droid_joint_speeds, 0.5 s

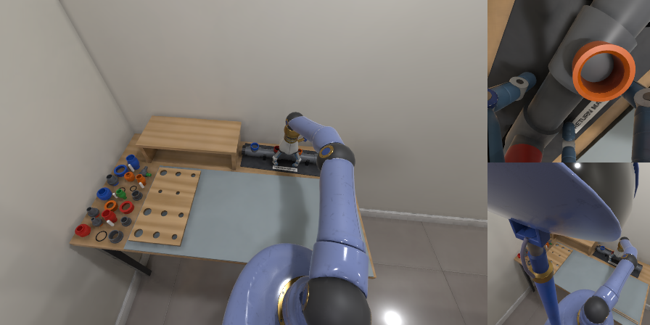R joints 13 84 43 45 -48 63 -161, 691 16 23, 1 0 -100, -100 1 -1, 84, tips 0 -52 147, 42 24 147, -43 25 147. Torso joints 584. Base. Camera 15 158 842, 61 6 -79, 10 -100 0

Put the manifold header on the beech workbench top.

[0.04, -0.09, 0.06, 0.08, -0.03, 0.06, 0.03, 0.42, 0.000, 0.000, 0.000, 0.000, 0.000, 0.000, 0.000, 0.000, 0.000, -0.003, 0.000, 0.000, 0.000]
